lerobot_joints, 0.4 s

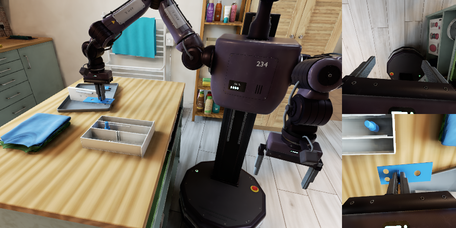R joints 10 143 -48 107 -45 41 -99, 266 -593 121, 0 0 -100, 27 -96 0, 5. L joints 114 38 -103 115 -84 18 165, 423 133 94, 0 0 -100, 0 -100 0, 110. Torso joints 559. Base. Camera 889 -11 500, -81 -32 -50, -38 93 3
{"right_j1.pos": 10.2, "right_j2.pos": 142.7, "right_j3.pos": -47.6, "right_j4.pos": 107.0, "right_j5.pos": -44.9, "right_j6.pos": 41.0, "right_j7.pos": -99.5, "right_grip.pos": 4, "left_j1.pos": 114.3, "left_j2.pos": 38.1, "left_j3.pos": -103.3, "left_j4.pos": 114.6, "left_j5.pos": -83.9, "left_j6.pos": 18.0, "left_j7.pos": 165.3, "left_grip.pos": 100, "t1.pos": 559.2, "forward.pos": 0.0, "left.pos": 0.0, "turn_left.pos": 0.0}

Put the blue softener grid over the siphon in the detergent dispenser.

{"right_j1.pos": 15.8, "right_j2.pos": 131.9, "right_j3.pos": -29.7, "right_j4.pos": 114.1, "right_j5.pos": -63.5, "right_j6.pos": 32.8, "right_j7.pos": -88.5, "right_grip.pos": 0, "left_j1.pos": 114.3, "left_j2.pos": 38.1, "left_j3.pos": -103.3, "left_j4.pos": 114.6, "left_j5.pos": -83.9, "left_j6.pos": 18.0, "left_j7.pos": 165.2, "left_grip.pos": 100, "t1.pos": 559.0, "forward.pos": 0.0, "left.pos": 0.0, "turn_left.pos": 0.0}
